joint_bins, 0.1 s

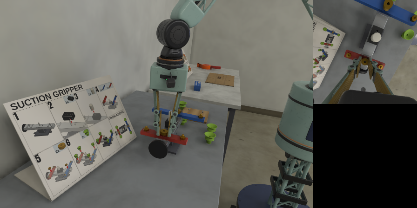R joints 53 48 97 0 35 115, 523 -658 123, 0 0 -100, -21 98 0, 27. Torso joints 240. Base. Camera 1178 -485 500, -88 -28 -38, -33 94 6

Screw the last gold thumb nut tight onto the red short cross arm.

128 128 128 128 128 128 54 128 128 128 128
